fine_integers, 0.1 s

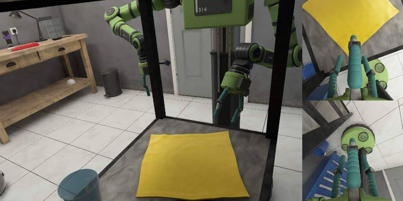R 300 -226 784, 3 15 -99, -8 -98 -15, 54. L 431 122 784, 55 -21 -81, 6 -95 30, 65. Camera 1084 297 1172, -74 -52 -42, -52 84 -14
29976,-22551,78436,-29863,1241,-341,5393,43095,12217,78382,27479,2085,8080,6543

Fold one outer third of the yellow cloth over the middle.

35022,-26584,78041,-28860,1960,-674,5394,43187,12249,77782,27486,2093,8046,6009
